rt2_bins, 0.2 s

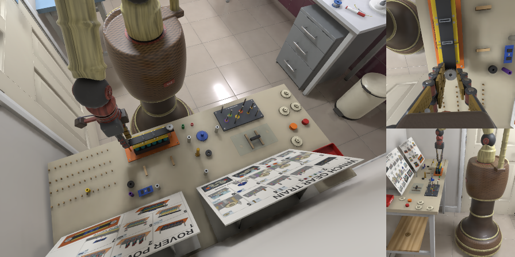R 424 -313 107, 0 0 -100, 96 -27 0, 23. Base. Camera 812 -298 774, -38 29 -88, 57 82 2

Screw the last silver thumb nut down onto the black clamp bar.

0 128 128 128 127 128 43 254 128 128 128
